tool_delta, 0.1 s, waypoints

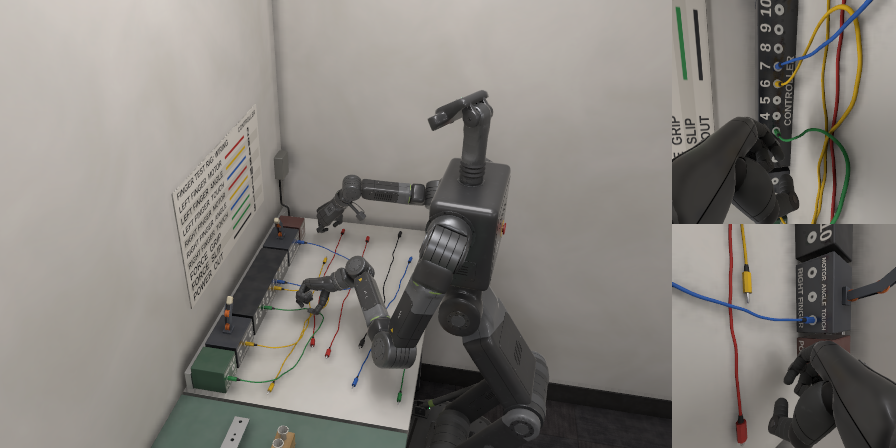R -36 1245 1988, 4 84 54, -89 28 -37, 9, tips 17 30 106, 17 64 108, 6 44 74, -10 40 66, -21 39 60. L -115 1245 1510, -52 70 -49, 75 9 -65, 9, tips 17 -30 106, 18 -64 108, 7 -44 74, -10 -40 66, -21 -39 59. Base. Camera 1296, -1 53 85, 100 1 0

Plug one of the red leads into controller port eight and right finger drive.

R498487509503495519499t500499500i500501500m500500500r500500500l500500500 L491521509486502488501t500500500i500500500m500500500r500500500l500500500 B501500500
